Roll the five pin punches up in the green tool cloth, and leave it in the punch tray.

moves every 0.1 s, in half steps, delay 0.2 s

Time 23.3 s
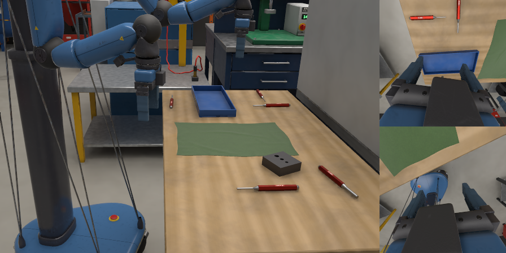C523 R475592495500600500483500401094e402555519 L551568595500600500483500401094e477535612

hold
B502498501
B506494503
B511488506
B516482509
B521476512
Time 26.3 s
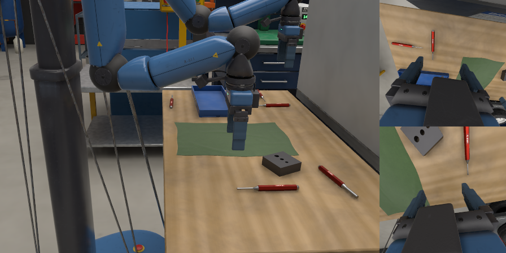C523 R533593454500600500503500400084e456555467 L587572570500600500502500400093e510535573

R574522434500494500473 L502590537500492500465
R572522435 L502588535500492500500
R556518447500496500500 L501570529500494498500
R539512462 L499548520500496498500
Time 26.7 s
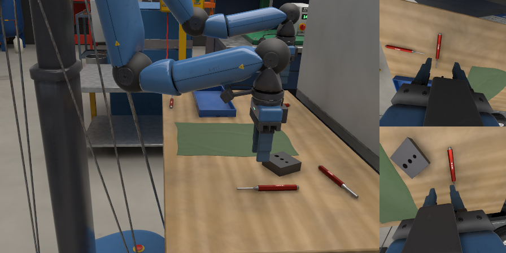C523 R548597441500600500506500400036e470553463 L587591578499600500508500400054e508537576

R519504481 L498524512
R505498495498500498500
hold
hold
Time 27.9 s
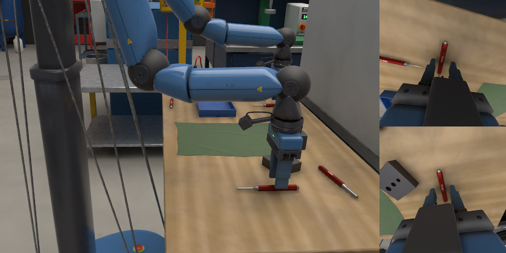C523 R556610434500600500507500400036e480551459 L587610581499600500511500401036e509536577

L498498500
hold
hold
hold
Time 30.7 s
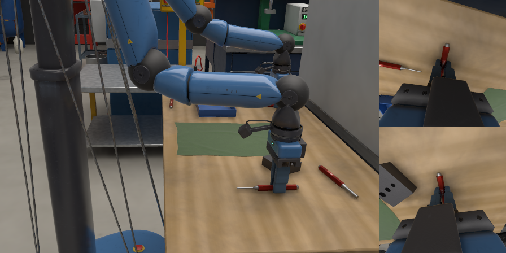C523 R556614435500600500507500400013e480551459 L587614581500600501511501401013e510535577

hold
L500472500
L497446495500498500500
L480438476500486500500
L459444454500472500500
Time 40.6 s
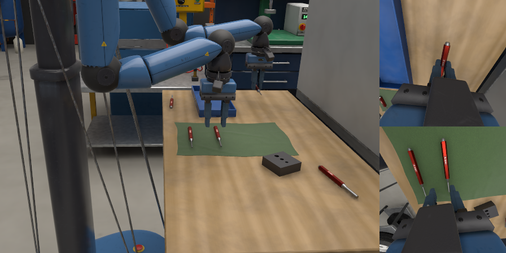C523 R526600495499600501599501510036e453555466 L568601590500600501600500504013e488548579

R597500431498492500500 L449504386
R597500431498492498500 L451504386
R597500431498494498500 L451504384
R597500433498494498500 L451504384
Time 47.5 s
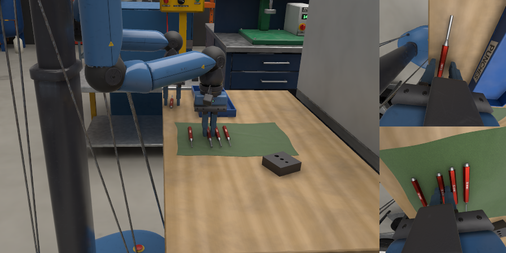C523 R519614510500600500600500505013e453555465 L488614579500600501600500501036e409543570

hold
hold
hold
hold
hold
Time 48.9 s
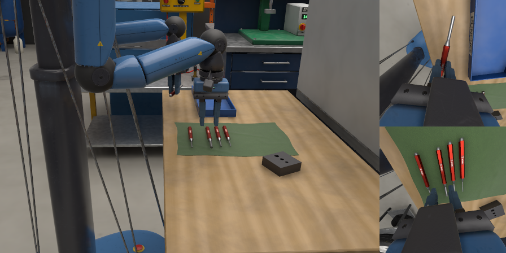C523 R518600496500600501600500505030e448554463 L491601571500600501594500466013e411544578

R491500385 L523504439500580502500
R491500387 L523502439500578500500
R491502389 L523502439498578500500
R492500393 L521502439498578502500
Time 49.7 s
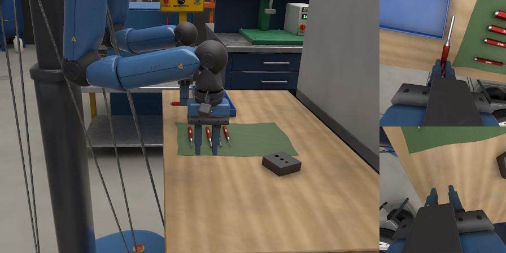C523 R514600451500600501600500505030e438553471 L501602544500600501499501400013e433551588

L520500441498578500500
L523502439498580502500
R498500500 L523502439500580502500
L521502439500580500500
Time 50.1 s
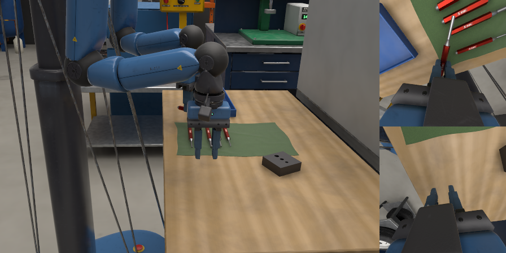C523 R514600448500600500600500505030e439553472 L505603530500600500442500419013e444554583

L521502439500578500500
L520500443500574500500
L516500452498562500500
L512500466498546500500
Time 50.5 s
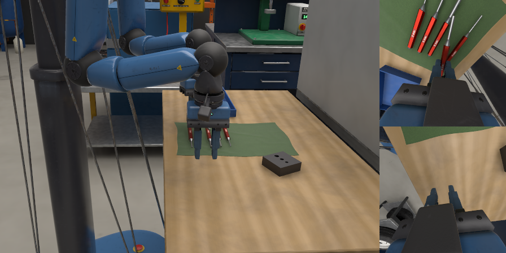C523 R514600448500600500600500505030e439553472 L510603516500600501406500467013e454555574

L507498481500524500500
L503498494500508500500
hold
hold
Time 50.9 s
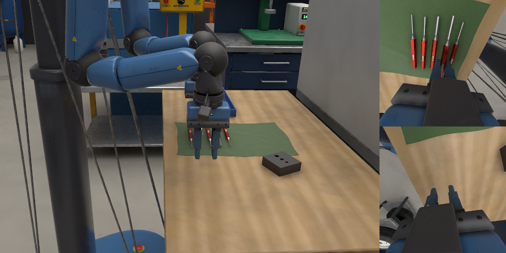C523 R514600448500600500600500505030e439553472 L512603510500600501400500495013e459554569

hold
hold
L498498502
hold
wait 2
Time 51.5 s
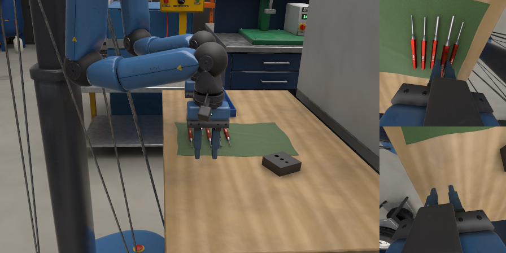C523 R514600448500600500600500505030e439553472 L512603510500600501400500495013e459554569

L500514500
L500530500498500500500
L500534500
L500530500
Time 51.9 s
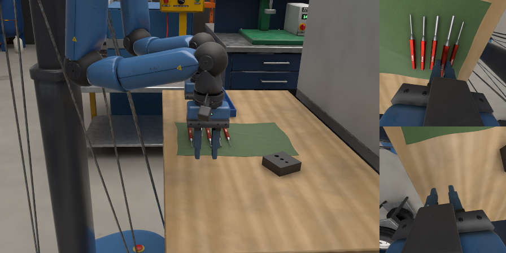C523 R514600448500600500600500505030e439553472 L512606510500600501400500495013e459554569

L500528502
L500524502500500500510
L500514500500500500505
hold
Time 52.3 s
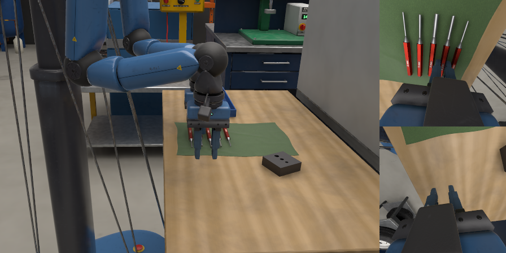C523 R514600448500600500600500505030e439553472 L512613510500600500400500495013e459554569

hold
hold
hold
hold
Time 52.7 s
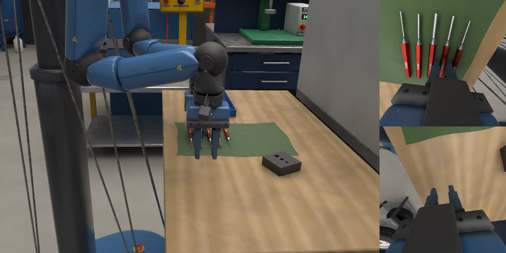C523 R514600448500600500600500505030e439553472 L512614510500600500400500495018e459554569

hold
R490500523500500498500 L500474500
R475502549 L497450504500500500512
R463506573 L480442523
R454506590 L458448546
R451506597 L443472563
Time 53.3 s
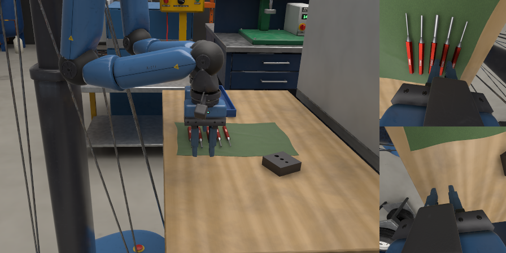C523 R512601453500600500600500505030e434552472 L512608510500600500400500495018e458554570

R454506594 L435498572
R463506577 L444508564
R472504554 L462508542
R487502528 L482504521
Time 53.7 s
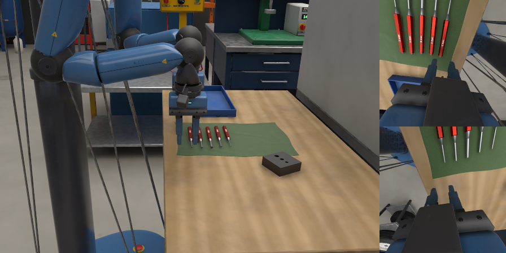C523 R502602473501600499600499505030e423548462 L501602523500600500400500495030e447554582

R499502508
L500500500
hold
hold
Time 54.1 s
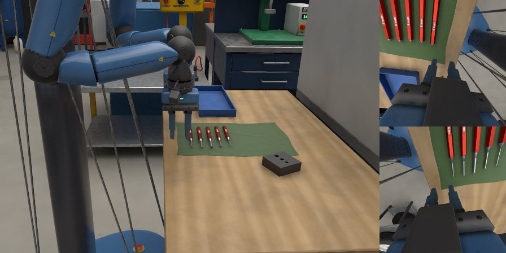C523 R498603480501600500600499505030e422548456 L496603529500600500400500495030e442553588

hold
hold
R500498502
hold
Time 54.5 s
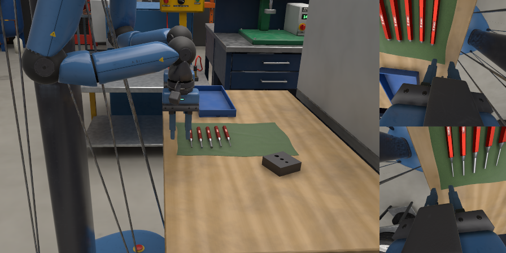C523 R498603480501600500600499505030e422548456 L496603529500600500400500495030e442553588

hold
L500500500
R500500500
R502510500 L502510502
R506526501 L503526505
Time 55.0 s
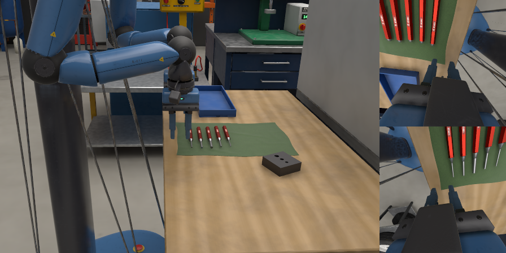C523 R498603481501600500600499505030e422548456 L496603529500600500400500495030e442553588

R508538501 L503538507500498500500
R508544501 L501544504
R506540501 L502538502
R502526500 L502526502
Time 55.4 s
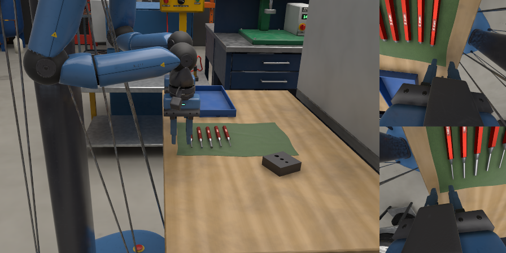C523 R499608481500600500600500505030e423548456 L496608530500600500400500495030e441553588

R500514500500500500470 L502514500500500500470
R502504500 L504506501
R506504501 L506502501
R512504500 L510502500
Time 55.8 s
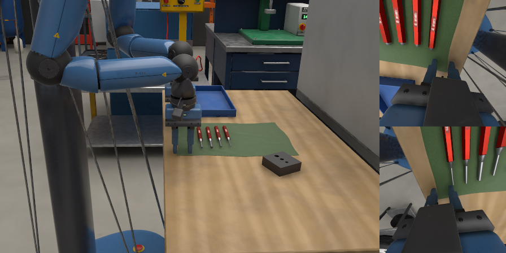C523 R500614481501600500600499505030e424548457 L497614530500600500400500494030e441553588

R512504500 L512504500
R510504500 L510504502
R508504501 L508504501
hold
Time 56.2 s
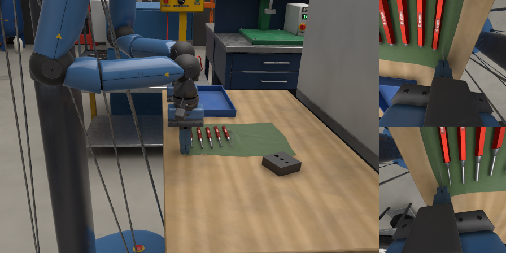C523 R502614481500600500600500505002e425549458 L498614530500600500400500494002e442553587

hold
hold
R508486499 L508486501
R516470501 L518470503
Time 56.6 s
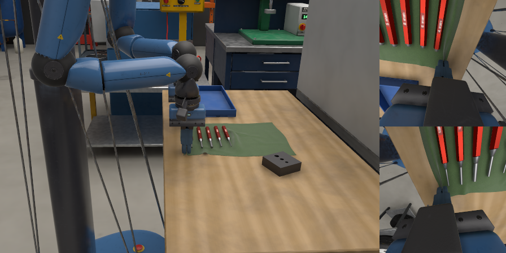C523 R503614481500600500600500505002e426550458 L499614530500600500400500494002e442553586

R524464502 L528464503
R534466502 L536466502
R542478501 L544476502
R548488502 L548488502
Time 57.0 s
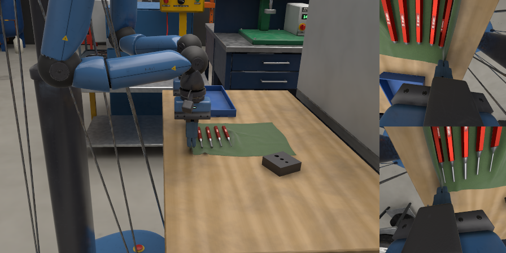C523 R507608482500600500600500505002e429550459 L504608531500600500400500494002e443554584

R550496503 L550496503
R552500503 L552500503500500498500
R552502503 L550502503
R548504502 L548504504
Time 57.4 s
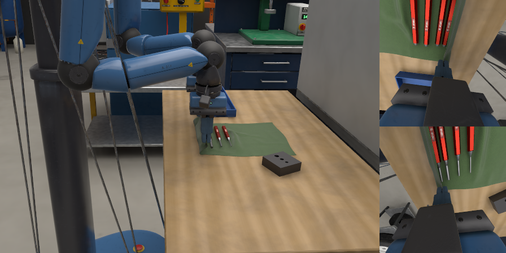C523 R517606482500600500600500505002e439553463 L515606531500600500400500494002e449555578

R540508501 L542508503
R536510502 L536510502
R532512501 L532512501
R530514501 L530514501
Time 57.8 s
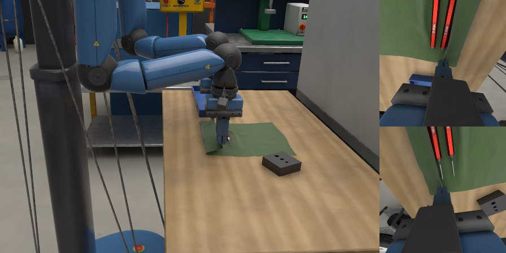C523 R528607483500600500600500505002e449554465 L525607532500600500400500494002e456555573

R528514501 L530514503
R524514502500500500518 L526514502500500500518
R514508500 L514508500
L504502501
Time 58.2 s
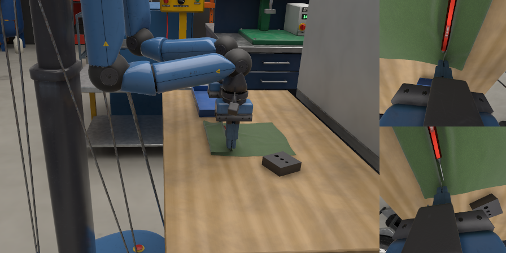C523 R534610483500600500600500505002e455555467 L532610532500600500400500495002e461554571

R500500500
hold
hold
hold
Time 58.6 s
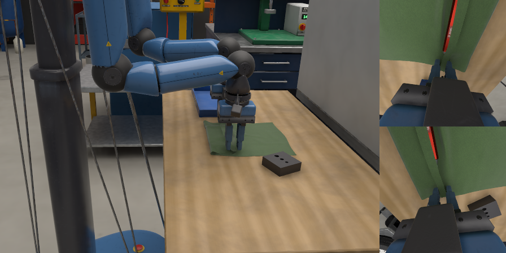C523 R535611483500600500600500505020e457555467 L533611532500600500400500494020e462554570

hold
R514482500500500500510 L514484500500500500510
R534466502 L534468502
R560462504 L560462502
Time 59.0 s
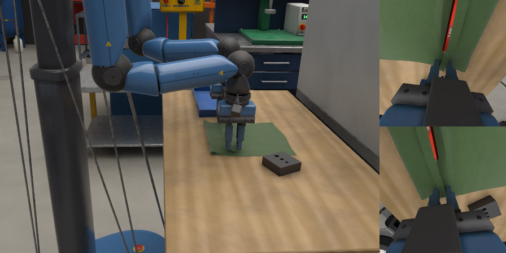C523 R536611483500600500600500505020e457555467 L533611532500600500400500494027e462554570

R583468504 L581466502
R599480503 L599480503
R605494504 L607494504
R603498503 L603498501
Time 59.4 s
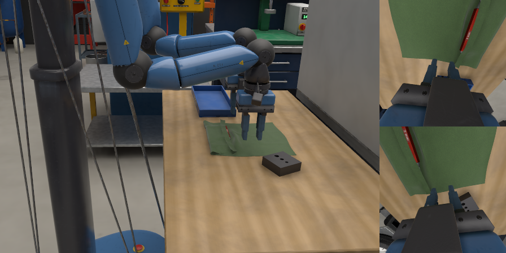C523 R550603484500600500600500505030e470554469 L548603533500600500400500494030e473552566

R595498504 L593498502
R575498503 L575498503
R551498501 L553498501
R524498500 L526498500
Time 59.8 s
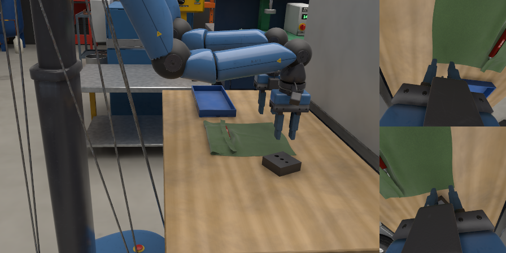C523 R573603485499600500600501505030e492547472 L570603533499600500400499494030e493545561

R506498501
hold
hold
hold
